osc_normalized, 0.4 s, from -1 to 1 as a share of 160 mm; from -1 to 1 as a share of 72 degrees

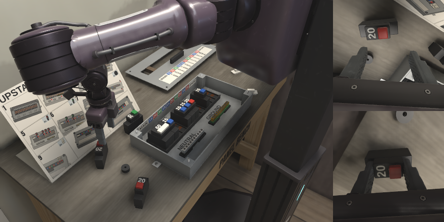R 439 -525 882, 0 0 -100, -78 62 0, 43. L 331 350 933, 0 -1 -100, 57 -82 0, 65. Base. Camera -269 659 1572, 55 -52 -65, -69 -72 -1

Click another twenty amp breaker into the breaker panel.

[0.000, 0.000, 0.000, 0.000, 0.000, 0.000, 0.39, 0.007, 0.151, -0.061, 0.000, -0.001, 0.118, -0.08, 0.000, 0.000, 0.000]
